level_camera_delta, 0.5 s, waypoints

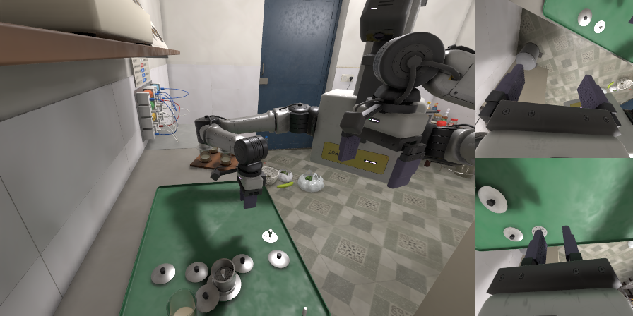R 43 412 558, 0 100 0, -25 0 97, 30. L 247 176 351, 0 100 0, -38 0 92, 94. Base. Camera 1329, 1 43 90, 100 -2 0

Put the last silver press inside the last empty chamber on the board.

R538540412499500500500 L500500500 B500500500
